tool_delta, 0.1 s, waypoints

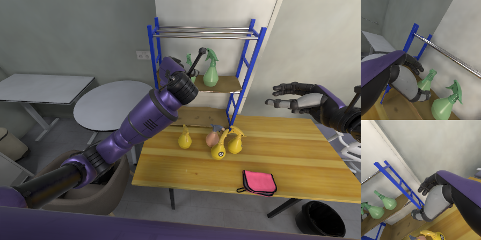R 443 415 580, -71 38 59, 64 0 77, 85, tips 26 26 218, 41 138 220, 11 138 219, -17 70 115, -38 69 104. L 30 368 769, 47 40 79, 83 10 -55, 92, tips 27 -23 218, 42 -141 219, 11 -141 220, -17 -71 115, -37 -69 104. Camera 1596, 0 70 71, 100 0 0

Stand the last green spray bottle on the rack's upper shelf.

R499501500498500500499m500500500r500500500l501500500 L489511469500499500499t500500500i500500500m500500500r500500500l500501499
